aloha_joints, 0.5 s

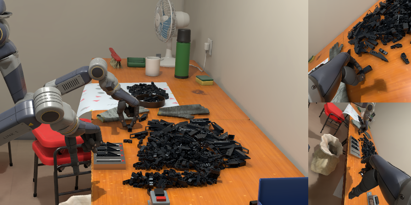R joints 88 40 -60 105 81 -94 -68, 405 -320 843, 26 3 -97, 41 90 14, 72, tips 15 -12 123, 16 105 124, 6 43 74, -9 40 67, -21 39 59. L joints 5 25 -13 94 -4 -82 15, 557 182 773, 0 0 -100, -99 -13 0, 3, tips 15 -33 124, 16 -60 125, 6 -44 72, -10 -40 64, -21 -39 57. Torso joints 480. Base. Camera 413 -1566 1377, 13 95 -28, 99 -12 4
[0.095, 0.439, -0.222, 1.638, -0.065, -1.437, 0.254, 0.03, 0.015, -0.033, 0.124, 0.016, -0.060, 0.125, 0.006, -0.044, 0.072, -0.010, -0.040, 0.064, -0.021, -0.039, 0.057, 1.541, 0.706, -1.051, 1.835, 1.419, -1.637, -1.187, 0.75, 0.015, -0.012, 0.123, 0.016, 0.105, 0.124, 0.006, 0.043, 0.074, -0.009, 0.040, 0.067, -0.021, 0.039, 0.059, 0.480, 0.000, 0.000, 0.000]

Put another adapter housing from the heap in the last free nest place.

[0.089, 0.489, -0.216, 1.672, -0.056, -1.520, 0.249, 0.01, 0.015, -0.038, 0.123, 0.016, -0.054, 0.124, 0.007, -0.044, 0.067, -0.011, -0.041, 0.061, -0.021, -0.040, 0.055, 1.541, 0.706, -1.051, 1.835, 1.419, -1.637, -1.187, 0.75, 0.015, -0.012, 0.123, 0.016, 0.106, 0.124, 0.006, 0.043, 0.074, -0.009, 0.040, 0.067, -0.021, 0.039, 0.059, 0.480, 0.000, 0.000, 0.000]
